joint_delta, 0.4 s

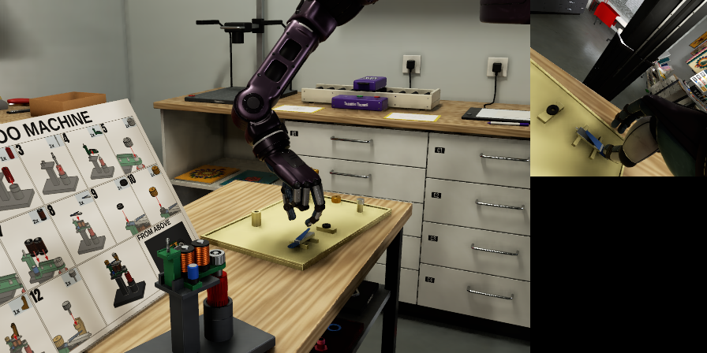R joints 59 56 -109 83 115 -62 -129, 311 -264 65, 0 1 -100, -76 65 0, 25, tips 13 21 104, 20 58 105, 5 58 105, -8 34 55, -18 33 50. Torso joints 890. Base. Camera 435 683 402, -6 -96 -27, -100 7 0

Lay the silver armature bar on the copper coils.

R479508505473504500464501t500499500i500500500m500500499r500500500l500500500 B500500500
